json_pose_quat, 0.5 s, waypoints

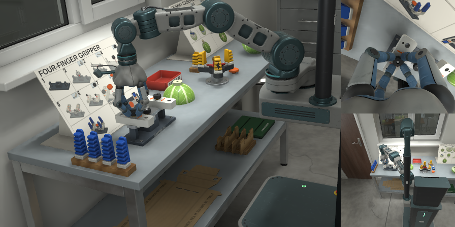R 458 505 108, 0 0 -100, -24 -97 0, 25, tips 0 -23 154, 22 0 156, 0 21 156, -22 0 156. Base. Camera -386 1677 706, 47 -79 -40, -87 -48 -9
{"arm": {"position": [0.458, 0.505, 0.108], "rotation": [0.002, -0.992, 0.123, 0.000], "gripper": 0.025, "thumb": [0.000, -0.023, 0.154], "index": [0.022, 0.000, 0.156], "middle": [0.000, 0.021, 0.156], "ring": [-0.022, 0.000, 0.156]}, "base": [0.000, 0.000, 0.000]}

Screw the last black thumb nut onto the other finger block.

{"arm": {"rotation": [0.002, -0.920, -0.391, 0.000], "gripper": 0.022, "thumb": [0.000, -0.022, 0.154], "index": [0.020, 0.000, 0.156], "middle": [0.000, 0.019, 0.155], "ring": [-0.021, 0.000, 0.155]}}
